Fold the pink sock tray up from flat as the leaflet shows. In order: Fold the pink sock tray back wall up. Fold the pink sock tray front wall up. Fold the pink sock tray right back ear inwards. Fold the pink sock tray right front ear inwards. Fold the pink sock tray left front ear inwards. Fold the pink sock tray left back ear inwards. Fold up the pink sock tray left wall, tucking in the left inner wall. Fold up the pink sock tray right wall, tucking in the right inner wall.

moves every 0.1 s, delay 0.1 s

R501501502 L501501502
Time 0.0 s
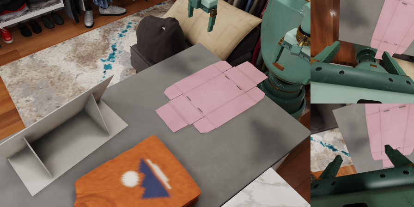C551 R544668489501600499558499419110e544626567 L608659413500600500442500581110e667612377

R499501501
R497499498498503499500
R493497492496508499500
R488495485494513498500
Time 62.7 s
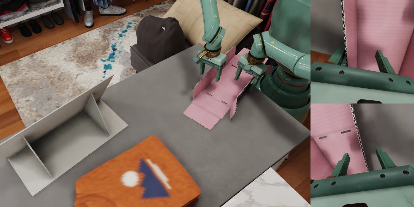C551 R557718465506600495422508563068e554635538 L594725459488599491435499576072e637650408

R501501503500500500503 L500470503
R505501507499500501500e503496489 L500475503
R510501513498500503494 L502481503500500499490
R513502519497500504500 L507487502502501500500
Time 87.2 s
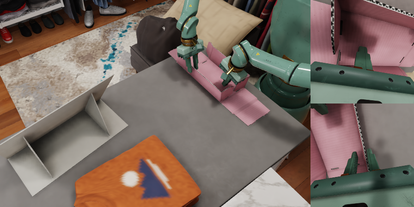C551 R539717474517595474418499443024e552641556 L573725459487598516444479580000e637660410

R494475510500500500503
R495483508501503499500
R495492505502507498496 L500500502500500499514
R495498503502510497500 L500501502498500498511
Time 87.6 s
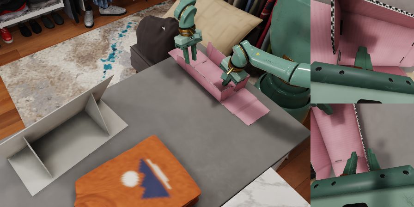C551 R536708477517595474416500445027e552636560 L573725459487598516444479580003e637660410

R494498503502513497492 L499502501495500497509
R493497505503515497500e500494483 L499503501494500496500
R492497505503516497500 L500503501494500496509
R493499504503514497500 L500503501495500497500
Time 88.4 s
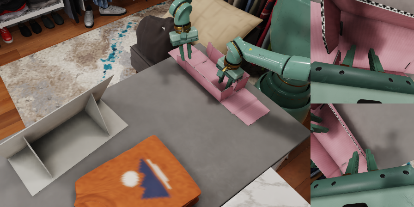C551 R531706479515596475403510479019e553634560 L573726459496600505443493582039e632657417

R496500504502511498500 L500502500497500498506
R495500504502511498500 L500502501497500498500
R495500504502510498500 L500502502497500498500
R496500504502511497500 L499503501
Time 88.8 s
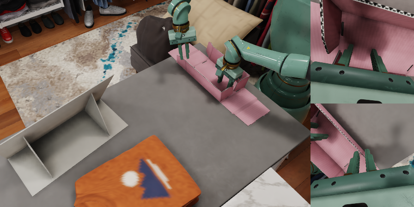C551 R529706480515596475401514495015e553634560 L573727459499600501443498582046e631657419

R496501504502511497497 L499504501
R495502504502511498507 L499504501499500500500
R495502504502511498500 L500503502
R496502505502511498500 L500504502
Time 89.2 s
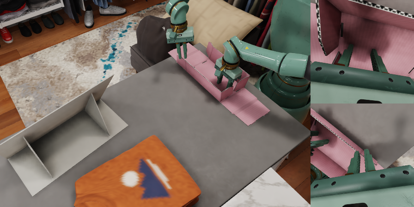C551 R527706481514596476402517511012e553634560 L572728459499600499443500582046e630657420

R496503504502512497497 L499504502
R495503504502512497500 L499505502
R495503504502511497500 L500506502
R496503504502511498500
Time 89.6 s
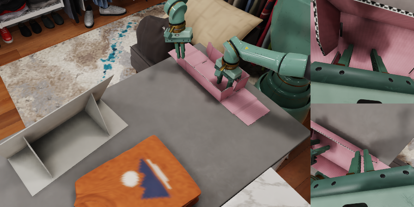C551 R525706482514596476406521528009e553635559 L572728459499600499443500582045e630658421

R496503504502511498500
R496503504503511498500
R496503504503511497503e500496481
R496503504502510498503
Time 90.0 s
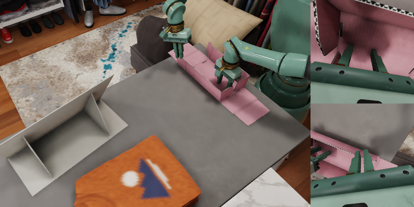C551 R524707483514597478413522543011e552635559 L572728459499600499443500582045e630658421

R496503504501510498495
R496504505502510498500
R496504505502510498500
R495505505502512497500
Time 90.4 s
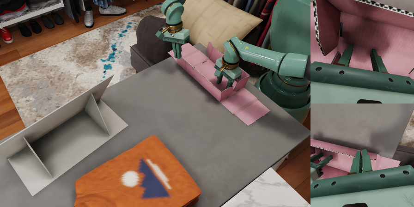C551 R523708485514597478421524556004e552634559 L572728459499600499443500582045e630658421

R495507505503515496495
R496508505503515496500
R496507505503514497500
R496506506502512498500
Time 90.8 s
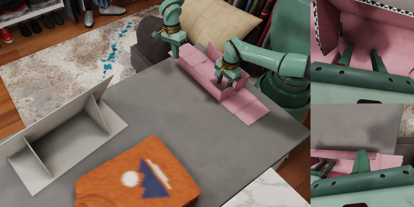C551 R521711486514597479435525572000e552636558 L572728459499600499443500582045e630658421

R497506505502509498500
R499511505501505499500
R502516504
R504523504
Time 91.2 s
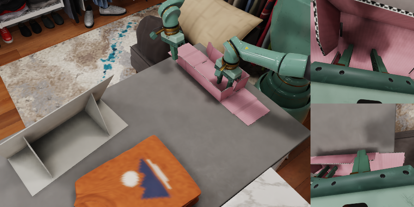C551 R520714488514597480444524579000e552637558 L572728459499600499443500582045e630658421

R504527504
R503525504
R502520504
R501512503
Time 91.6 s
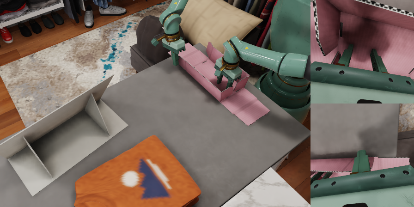C551 R522723489514597480444524579000e552642558 L572728459499600499443500582045e630658421

R500505502
hold
hold
R506500503
R512499505
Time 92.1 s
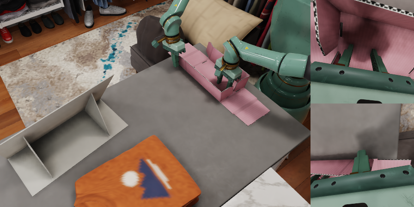C551 R522725489514597480444524579000e552643558 L572728459499600499443500582045e630658421

R514498509
R512499511
R514501511
R516502510
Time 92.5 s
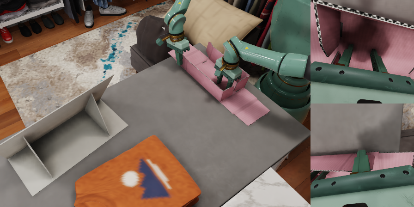C551 R527724491514597480444524579000e552641563 L572728459499600499443500582045e630658421

R519501508
R520500505e500499497
R521501501
R521501497
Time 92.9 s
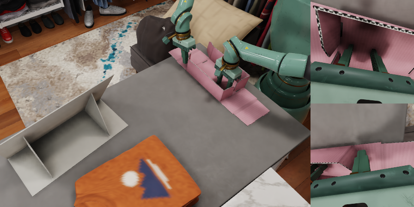C551 R534724494513597480444524579000e553640568 L572728459499600500443500582045e630658421

R520502493
R516502489
R512502488
R510502487
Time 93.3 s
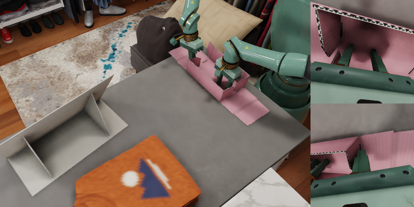C551 R542724491513597480444524579000e553640568 L572728459499600499443500582045e630657421

R506502487
R503502487
R501501487
R501501489
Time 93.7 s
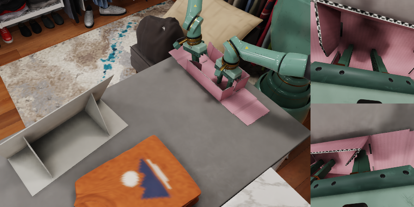C551 R545725485514597480444524579000e552640563 L572728459499600499443500582045e630657421

R500501492
R499501494
hold
hold
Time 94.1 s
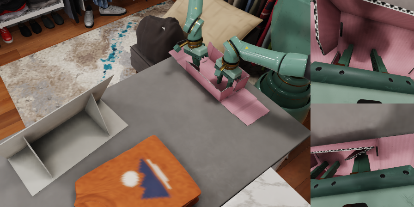C551 R545725481514597480444524579000e552641559 L572728459499600499443500582045e630657421

R499501501
hold
hold
hold
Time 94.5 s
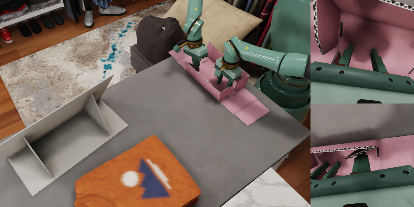C551 R545725480514597480444524579000e552641559 L572728459499600499443500582045e630657421

R497504500
R496507499
R496506500
R498503501
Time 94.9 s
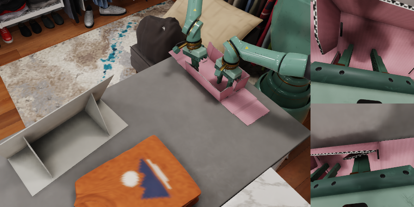C551 R544726480514597480444524579000e552642558 L572728459499600499443500582045e630657421

hold
hold
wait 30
R502501508
R504500515
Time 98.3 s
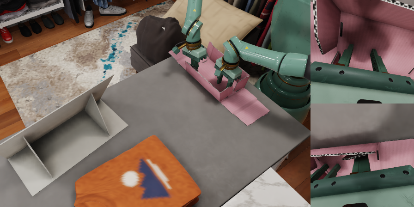C551 R544726480514597480444524579000e552642558 L572728459499600499443500582045e630657421

R502499520
R498499522
R492499522
R487499520
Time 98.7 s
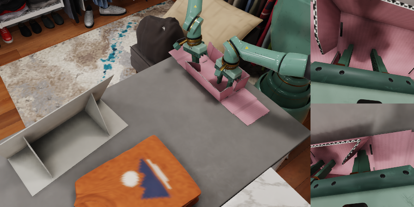C551 R545725486514597480444525579000e552641564 L572728459499600499443500582045e630657421

R482499516
R480499515
R485501525
R493502537
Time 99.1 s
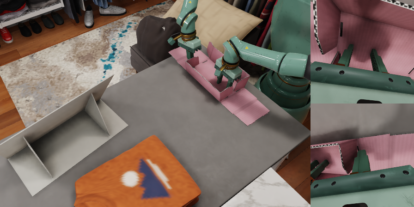C551 R538724493514597480444525579000e553641569 L572728459499600500443500582045e630657421

R504502544
R512501545
R521501544e513506533
R526501541
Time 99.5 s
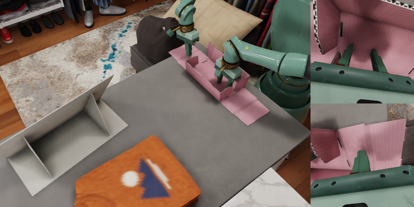C551 R538724507514597480444525579000e558641584 L572728459499600499443500582045e630657421

R532502537
R536501531
R539501525
R540502519
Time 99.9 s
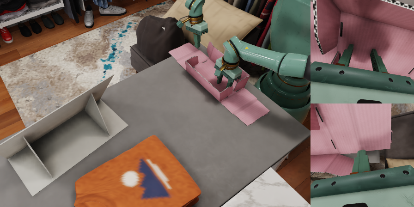C551 R552724524513597479444524579000e568646602 L572728459499600499443500582045e630658421

R537501504
R531501489
R518501478
R504501474e469495461
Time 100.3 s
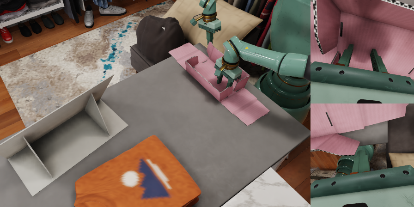C551 R567724525513597480444524579000e573648607 L572728459499600499443500582045e630658421

R490501477
R481501483
R477502489
R479503493
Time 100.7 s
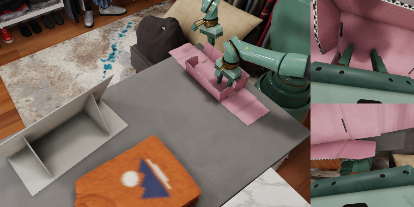C551 R565724516514597480444524579000e565647598 L572728459499600499443500582045e630658421

R481503494
R483502493
R485501490
R487501487
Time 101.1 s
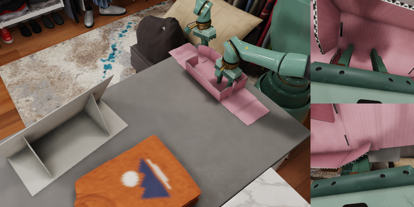C551 R558725513514597480444525579000e562646593 L572728459499600499443500582045e630658421

R491501484
R495501482
R499501481
R502501481
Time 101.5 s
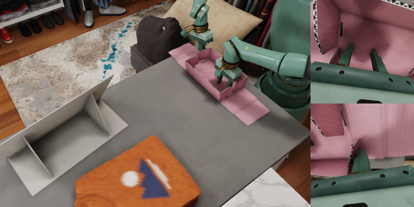C551 R554725506514597480444524579000e559646587 L572728459499600499443500582045e630658421

R504502484
R505503487e490496471
R508503489
R511502490
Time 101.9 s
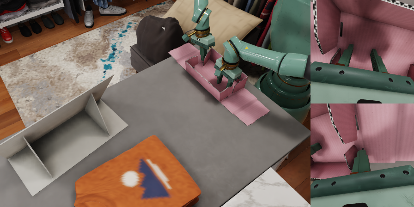C551 R556725498514597480444524579000e556646580 L572728459499600499443500582045e630658421

R513502492
R513502494
R511502497
R509501500
